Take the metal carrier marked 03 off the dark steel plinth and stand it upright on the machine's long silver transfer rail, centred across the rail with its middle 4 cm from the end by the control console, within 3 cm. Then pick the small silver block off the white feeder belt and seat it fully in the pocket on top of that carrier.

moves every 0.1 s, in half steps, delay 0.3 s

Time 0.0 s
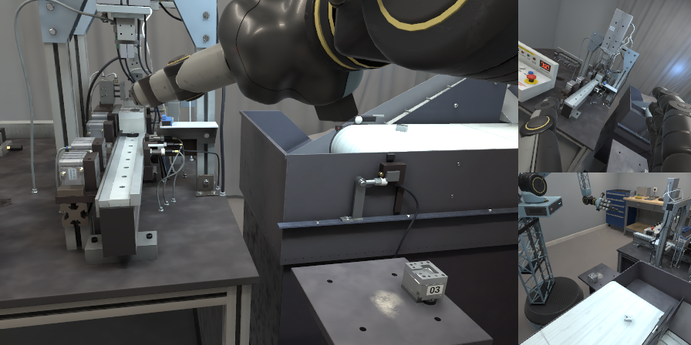C518 R491506354460516590582463543152t500408676i530590678m500590678r470590678e545382286

hold
R509506506t500503500i500497500m500497500r500497500
R523516516496502501500t500507500i500493500m500493500r500493500
R540530529491504501500t500510500i500490500m500490500r500490500
R554540539488504500500t500510499i500490499m500490499r500490499
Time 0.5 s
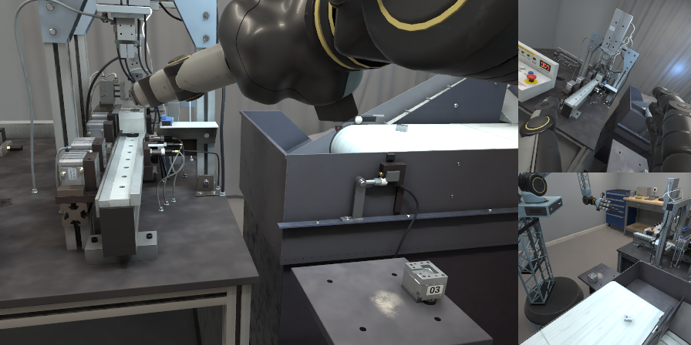C518 R492507355460516590582463543152t500410676i530588678m500588678r470588678e545382286

R566548545484506498500t500509499i500490499m500490499r500490499
R575554552480508499500t500507500i500490500m500490500r500490500
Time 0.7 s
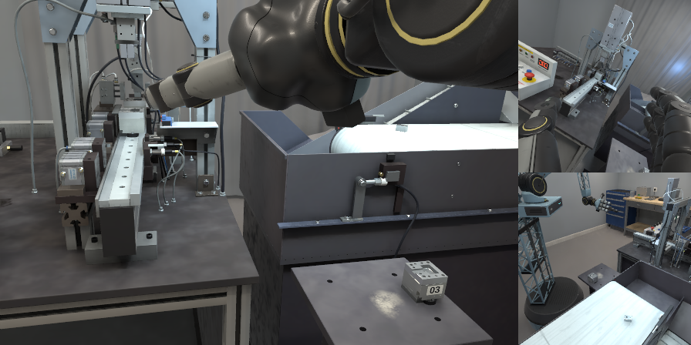C518 R497510358462520590583465543141t500416677i530581679m500581679r470581679e544382287

R578556554477510501500t500506500i500490500m500490500r500490500
R580558555474512500500t500507500i500495500m500495500r500495500
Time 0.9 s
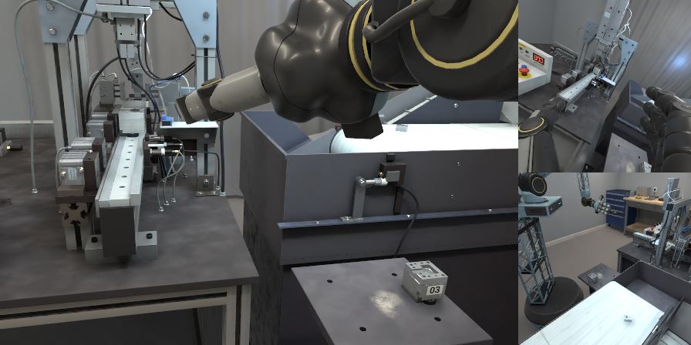C518 R502514362463523590584466543131t500421676i530575678m500575678r470575678e543384289

R577558555471512500500t500507500i500495500m500495500r500495500
R578560557468512499500t500508499i500495500m500495500r500495500
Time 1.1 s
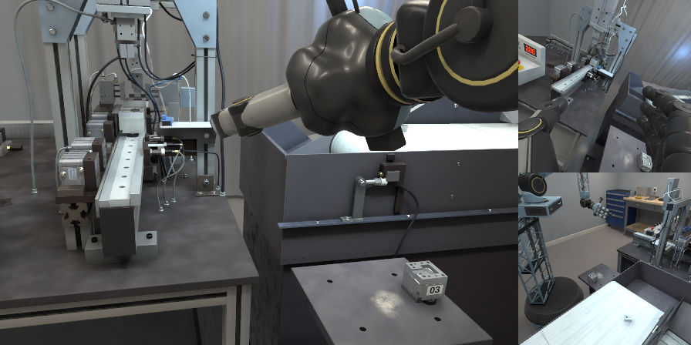C518 R512522369466532589585471543119t500425676i530568678m500568678r470568678e541384293

R578560557468514499500t500500501i500497500m500497500r500497500e482498586
R578560557468514499500t500512501i500491500m500491500r500491500
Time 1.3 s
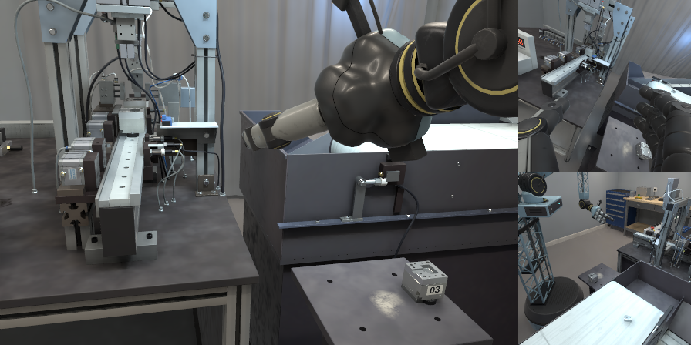C518 R518526373469538587587474542115t500429676i530567678m500567678r470567678e539385298

R578560557468514499500t500500499i500499500m500499500r500499500
R576562558466514499500t500503499
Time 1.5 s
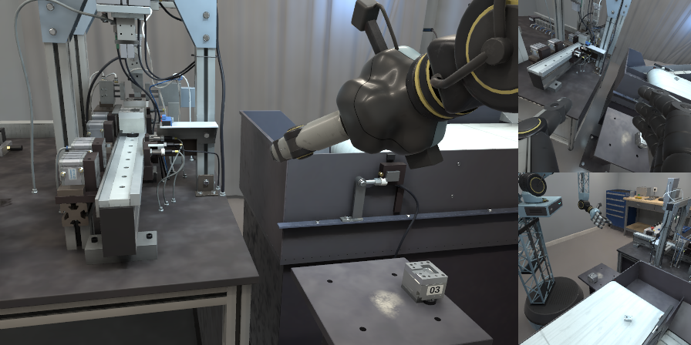C518 R526533378473547584589478541109t500432676i530564678m500564678r470564678e536385306

R570562555466512499500e492510608
R564558554468512499500e496512610
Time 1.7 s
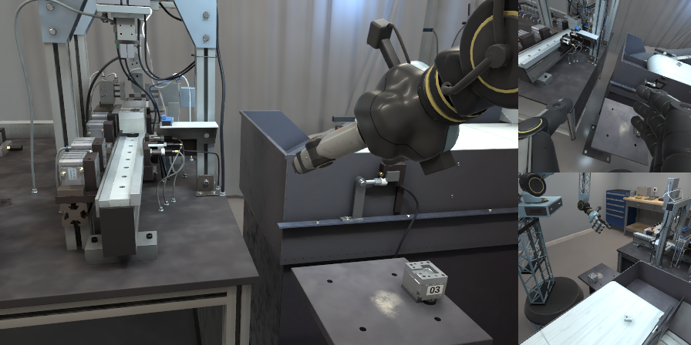C518 R534539384477556580591483538101t500436677i530560678m500560678r470560678e534386316

R559556550471510500500e501514619
R558554548474510500500e505516628
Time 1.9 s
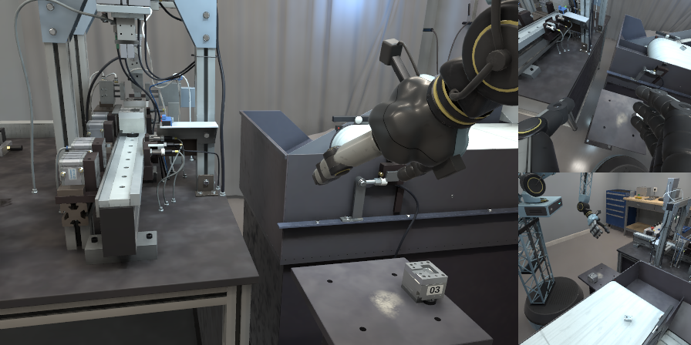C518 R543548391482567572593488535104t500435676i530562678m500562678r470562678e533388327

R561554549474510500500
R563554545476510499500
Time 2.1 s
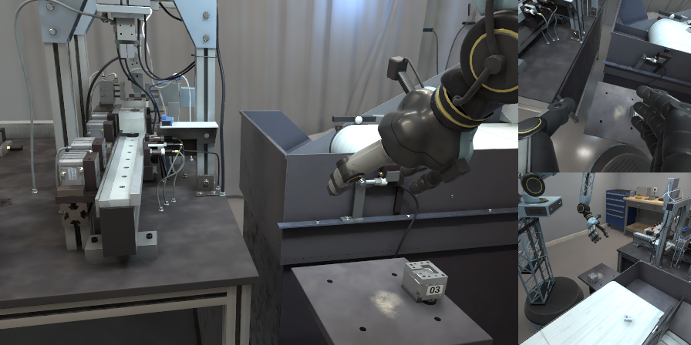C518 R547552394484572568594490533104t500435676i530562678m500562678r470562678e532389338

R566556543476508499500
R568560542477508501500
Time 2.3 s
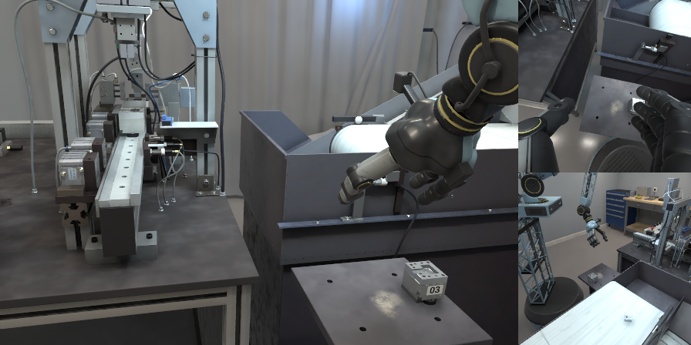C518 R555559400487579560595494530104t500435676i530562678m500562678r470562678e533392351

R569562543477508501500
R564562542479508502500
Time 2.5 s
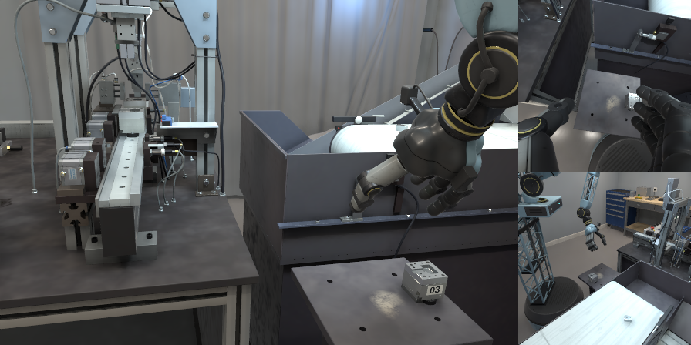C518 R560564403488582556596495528104t500435676i530562678m500562678r470562678e535395365

R549550535486506500500e560534624
R536538526490504499500e572524618
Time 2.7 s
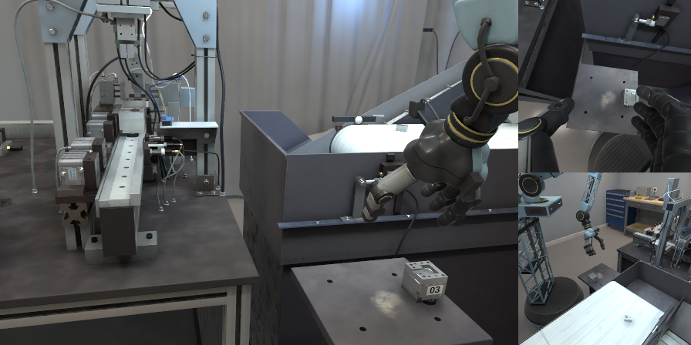C518 R567570408490586550597497525104t500435676i530562678m500562678r470562678e539400379

R530532521491502501500e582520614
R530534521491502501500e589524609
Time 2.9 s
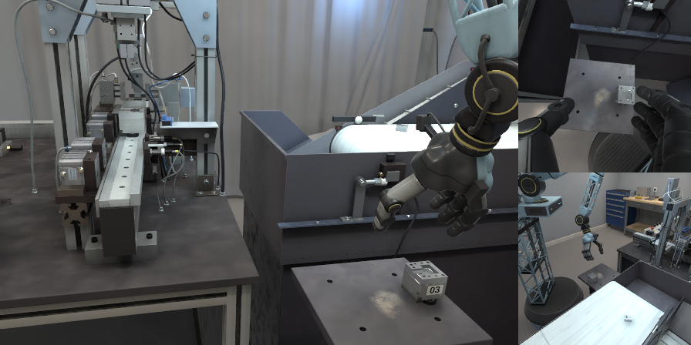C518 R572576411491589545597498523104t500435676i530562678m500562678r470562678e544404391

R534538523e591534605
R536544526496502501500e597544604
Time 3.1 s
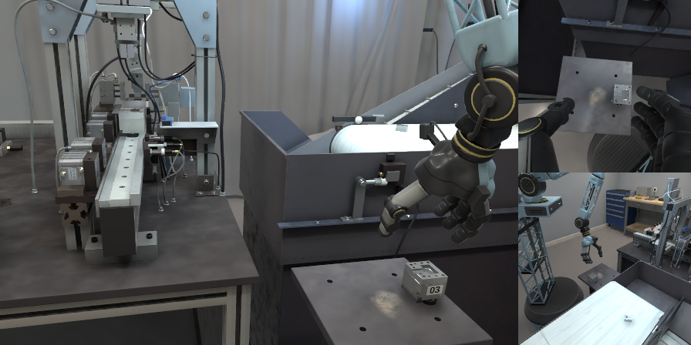C518 R576580414491590542598499522104t500435676i530562678m500562678r470562678e552406403

R536544526e600550597
R531540522e593548583
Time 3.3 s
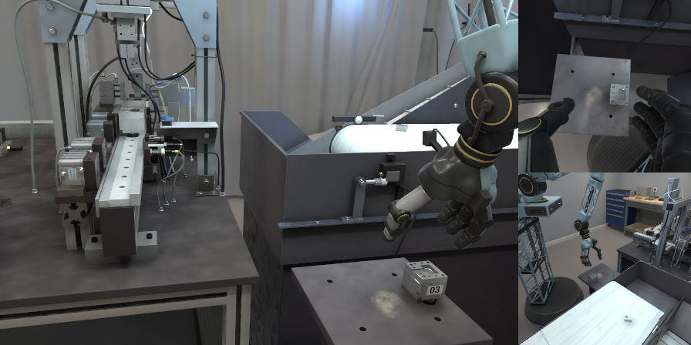C518 R579583415492591541598499521104t500435676i530562678m500562678r470562678e560410413

R524532515e577542562
Re542522532
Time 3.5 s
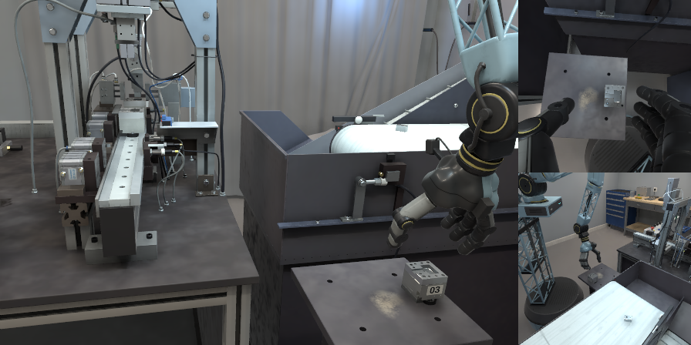C518 R583589419492591540598500521104t500435676i530562678m500562678r470562678e570415423

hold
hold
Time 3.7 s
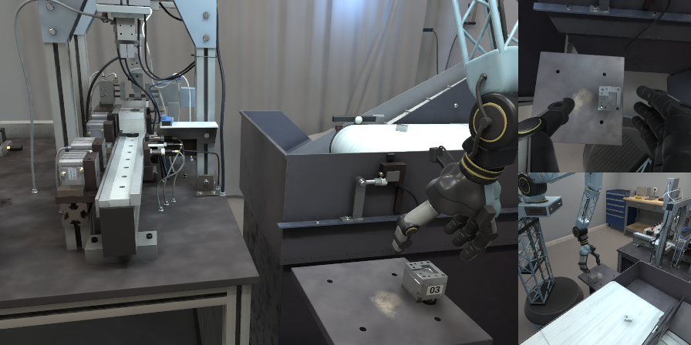C518 R585591420492591540598500521104t500435676i530562678m500562678r470562678e578419430

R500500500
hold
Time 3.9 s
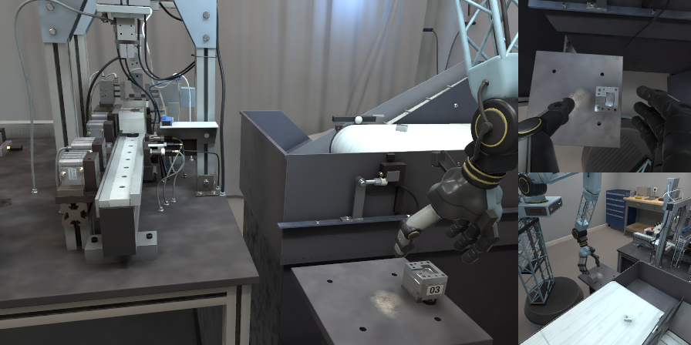C518 R585592420491591540598500521104t500435676i530562678m500562678r470562678e579420431

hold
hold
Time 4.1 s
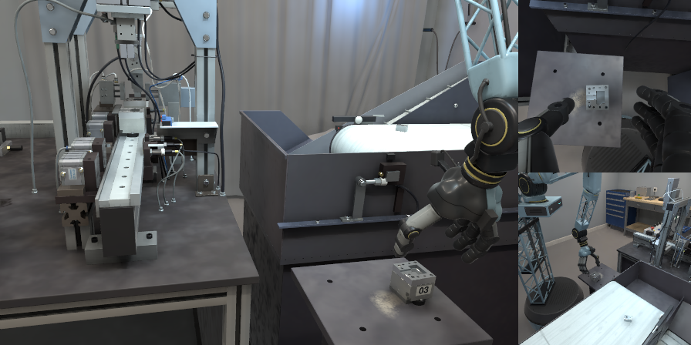C518 R585592420491591540598500521104t500435676i530562678m500562678r470562678e579420431

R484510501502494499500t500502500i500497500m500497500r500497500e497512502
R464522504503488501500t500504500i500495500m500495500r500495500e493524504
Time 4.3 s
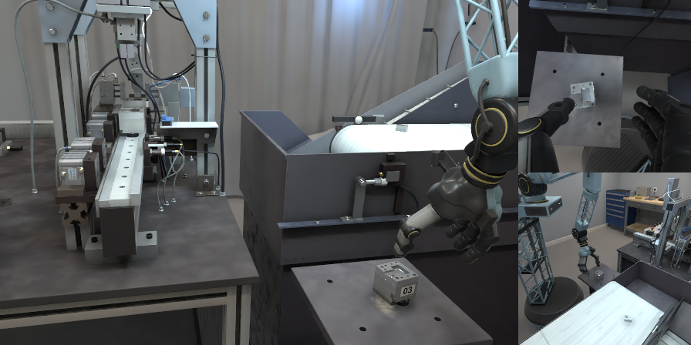C518 R585592420491591540598500521104t500435676i530562678m500562678r470562678e580420431

R445534507504480502500t500504500i500495500m500495500r500495500e500538512
R439542506504476502500t500504500i500495500m500495500r500495500e518550524
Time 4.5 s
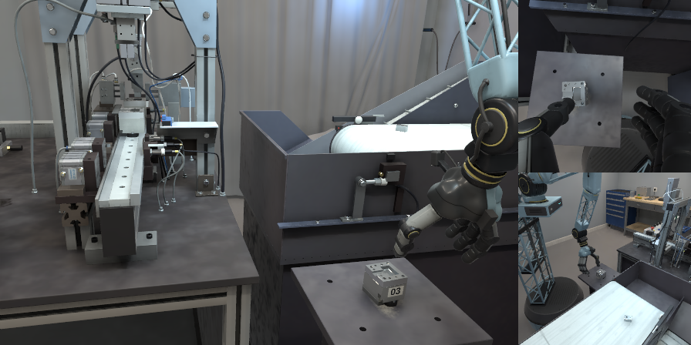C518 R583593420491591540597500523102t500436676i530561678m500561678r470561678e579420431

R456556505503482501500i500496500m500496500r500496500e532568534
R478566503503492501500t500503500e536582536
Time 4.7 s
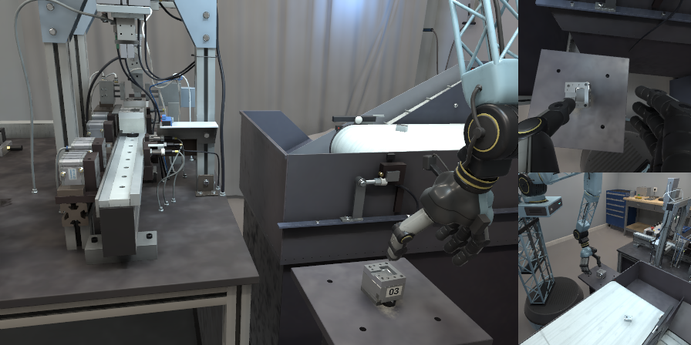C518 R579596421488591540596500528097t500438676i530558678m500558678r470558678e579424432

R493560500t500503500e535574532
R503548501500500500500t500501500i500498500m500498500r500498500e525560520
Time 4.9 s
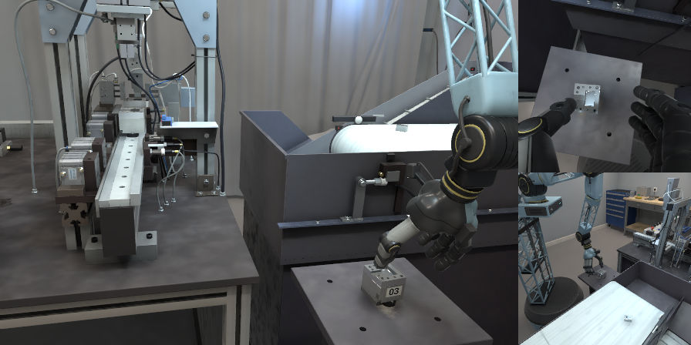C518 R574601422485590541594500535093t500440676i530556678m500556678r470556678e581430435

R501530502t500505500i500497500m500497500r500497500e511534510
Rt500507500i500496500m500496500r500496500e501510502
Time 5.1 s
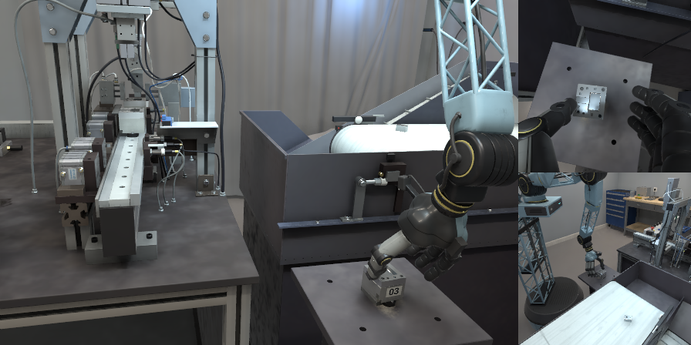C518 R572608421484590541593500536092t500440676i530555678m500555678r470555678e585438438

R502498499t500503500i500501500m500501500r500501500
hold
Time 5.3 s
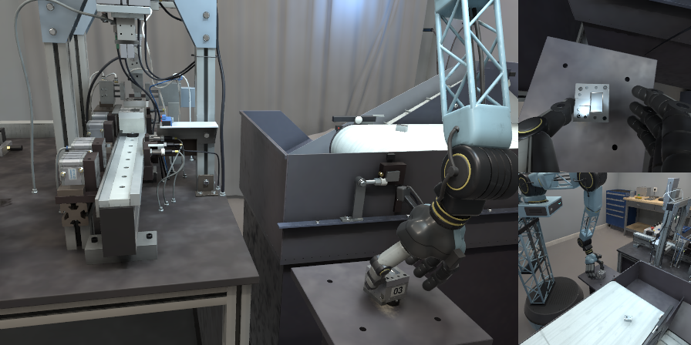C518 R572611421484590541593500536089t500441676i530553678m500553678r470553678e586442439

hold
hold
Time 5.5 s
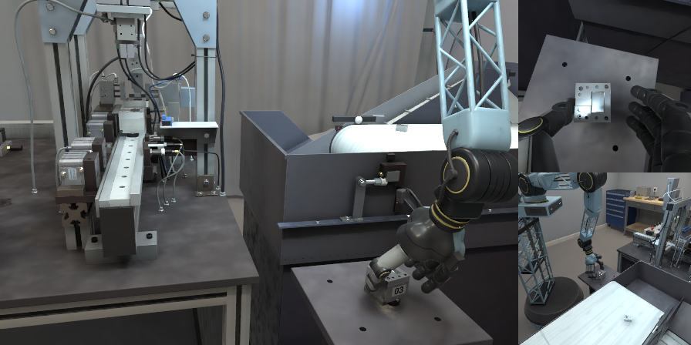C518 R572611421484590541593500536086t500443676i530552678m500552678r470552678e586442439

R500482500
R500462500
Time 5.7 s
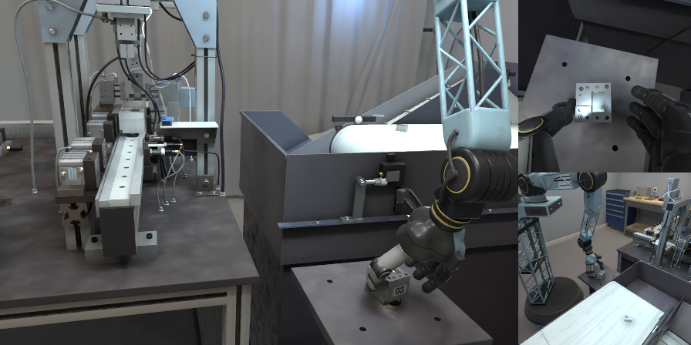C518 R573611421484590541593500536088t500443676i530554678m500554678r470554678e586442439

R500440500500498500500
R497436499t500501500e508432490
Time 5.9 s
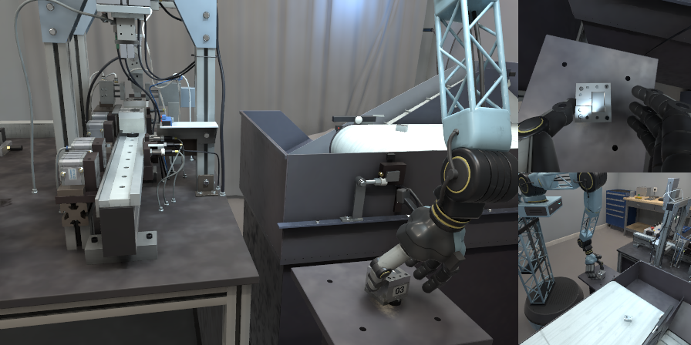C518 R573610421484590541593500536088t500443676i530554678m500554678r470554678e586441439

R481464500500494500500
R469504501500492500500
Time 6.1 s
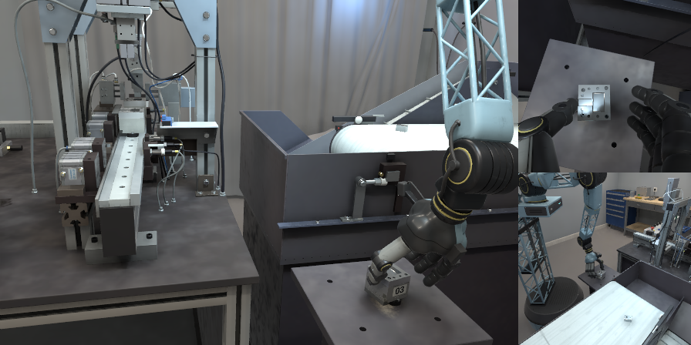C518 R573604421484590541593500536088t500443676i530554678m500554678r470554678e586435438

R474540500500492500500
R488556500
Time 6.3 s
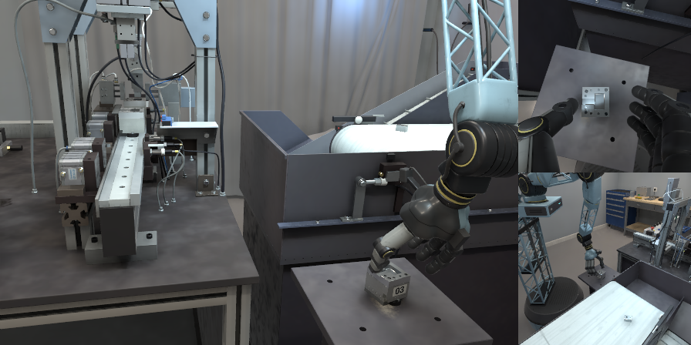C518 R571599422483590541593500538088t500443676i530554678m500554678r470554678e587429437

R500552500e503556512
R500538500e510542512
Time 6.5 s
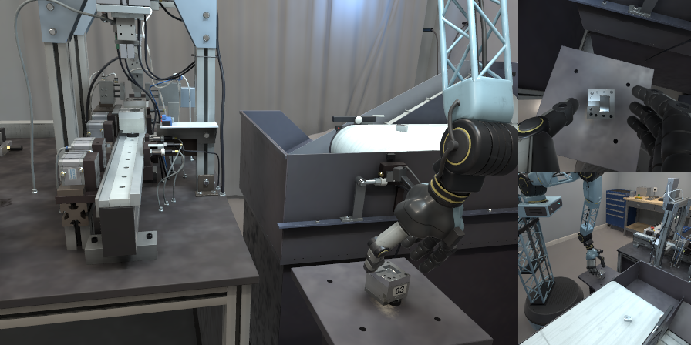C518 R568602422482590540591500541088t500443676i530554678m500554678r470554678e584432437

R500520500e511522510
hold
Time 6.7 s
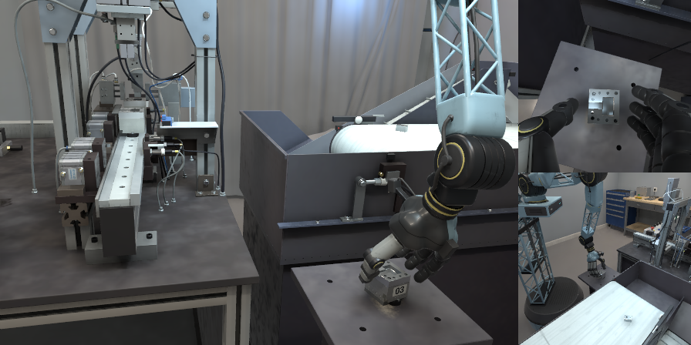C518 R568608422482590540591500541088t500443676i530554678m500554678r470554678e584438438

hold
hold
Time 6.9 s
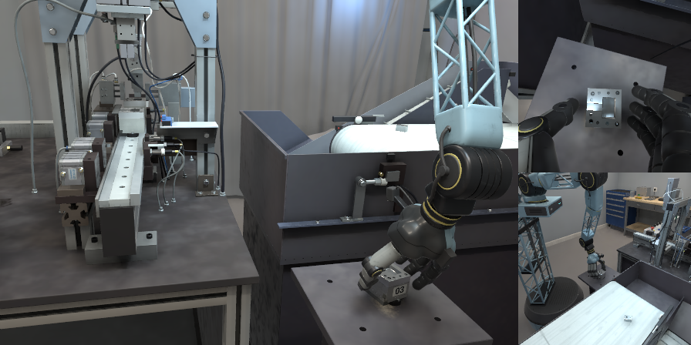C518 R568611422482590540591500541088t500443676i530554678m500554678r470554678e585441439

Rt500504500i500496500m500496500r500496500
Rt500507500i500493500m500493500r500493500
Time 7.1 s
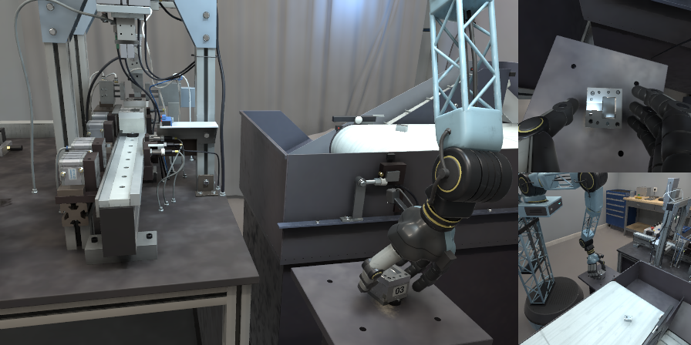C518 R568611422482590540591500541087t500443676i530554678m500554678r470554678e585442439

Rt500510500i500490500m500490500r500490500
Rt500511500i500489500m500489500r500489500
Rt500512500i500489500m500489500r500489500
Rt500512500i500489500m500489500r500489500
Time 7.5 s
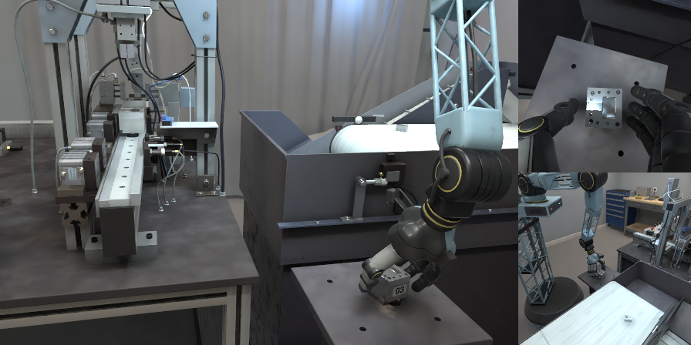C518 R568611422482590540591500541076t500449676i530548678m500548678r470548678e585442439

Rt500512500i500489500m500489500r500489500
Rt500503500i500499500m500499500r500499500
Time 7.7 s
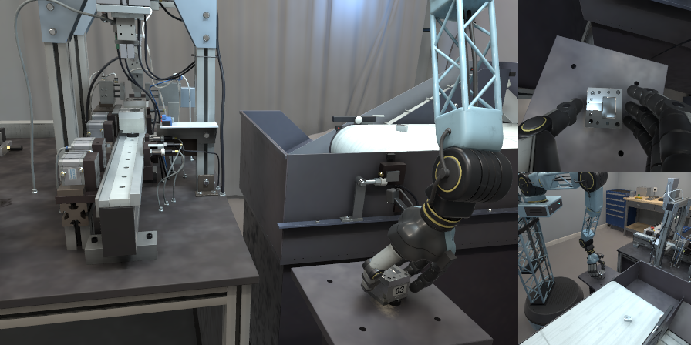C518 R568611422482590540591500541062t500456676i530541678m500541678r470541678e585442439

Rt500506498i500499499m500498499r500498499
Rt500512497i500496499m500496499r500496499
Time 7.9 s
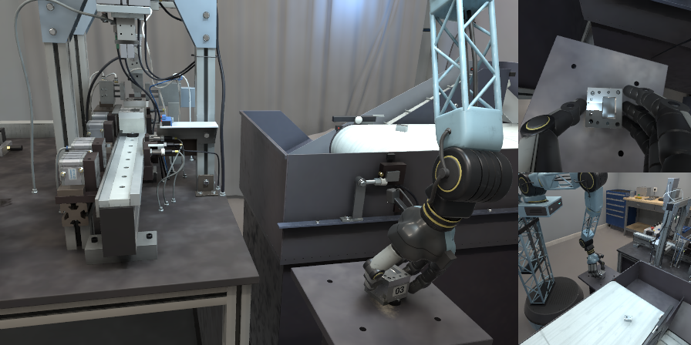C518 R568611422482590540591500541053t500460676i530536678m500536678r470536678e585442439

Ri500494499m500494499r500494499
Rt500514497i500492499m500492499r500492499
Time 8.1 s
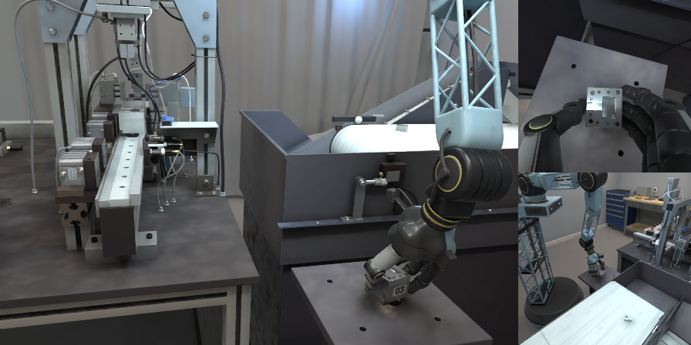C518 R568611422482590540591500541050t500462676i530535678m500535678r470535678e585441439

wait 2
R502484499
R500464500
R497440499
R491422497e502418484
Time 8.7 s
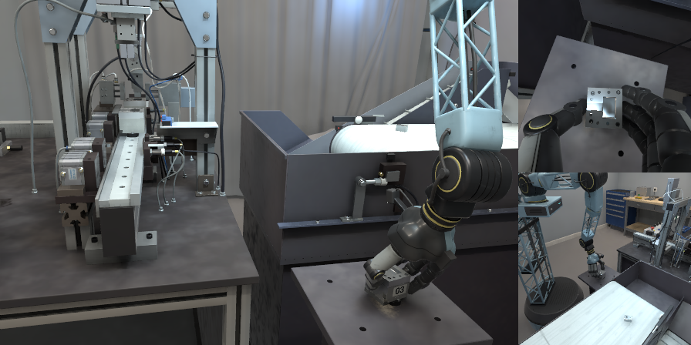C518 R568611422482590540591500541050t500462676i530535678m500535678r470535678e585441439

R475408495e494404473
R455404494500502500500e481396460
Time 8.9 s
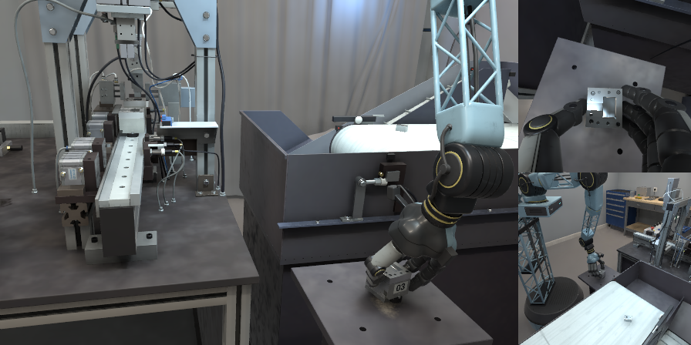C518 R568605422482590540591500541050t500462676i530535678m500535678r470535678e585435438

R431414490500504500500
R414428485500506500500
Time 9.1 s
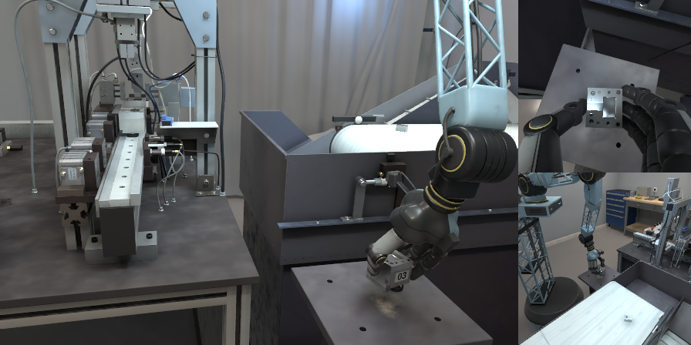C518 R567598421482590540591500541050t500462676i530535678m500535678r470535678e585426435

R404438484500506500500
R401442484500506500500
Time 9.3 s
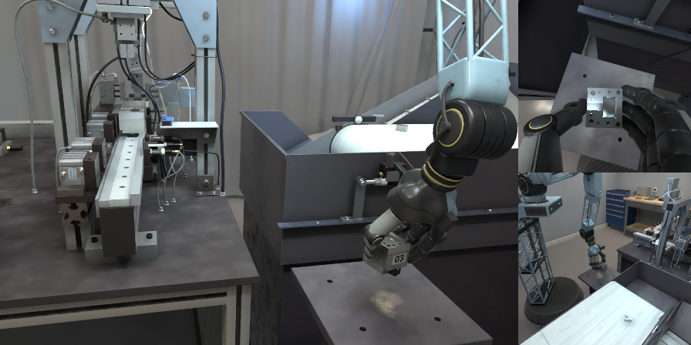C518 R560587420482590540592500540050t500462676i530535678m500535678r470535678e581415430

R401444484500506500500e446440428
R398444483500506500500e450444428
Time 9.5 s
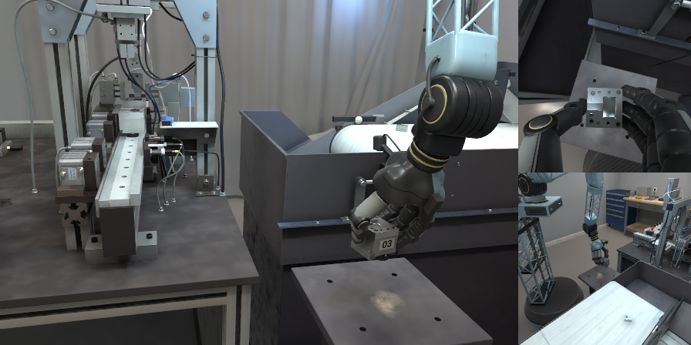C518 R553582419483590540592500538050t500462676i530535678m500535678r470535678e575408424

R398444483500508500500e452446424
R398442483500508500500
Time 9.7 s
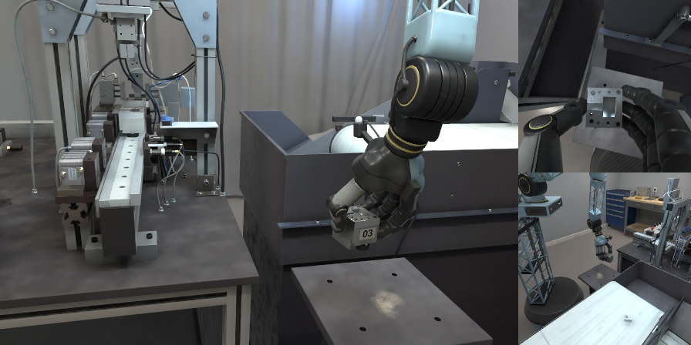C518 R543577418484590541593500536050t500462676i530535678m500535678r470535678e570402416

R400444482500508500500
R401444484500506500500
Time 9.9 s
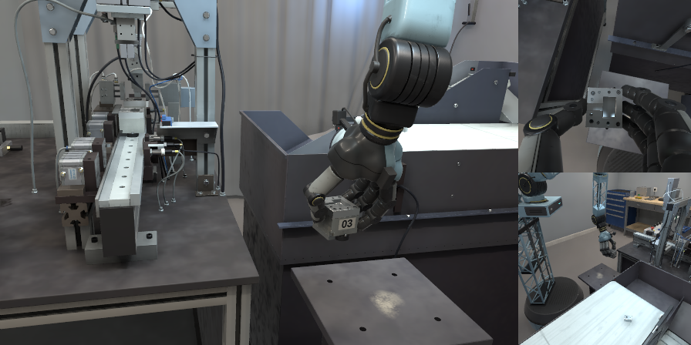C518 R532571416485590541594500534050t500462676i530535678m500535678r470535678e565396409

R402444485500506500500e470468436
R401442484500508500500e478474448
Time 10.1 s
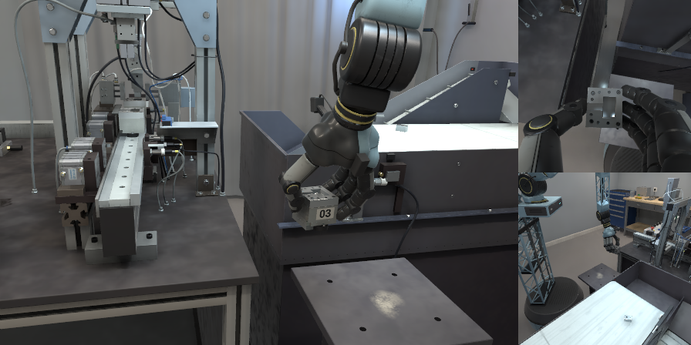C518 R522566414486590542595500531050t500462676i530535678m500535678r470535678e560391400

R401444484500508500500
R401446484500506500500
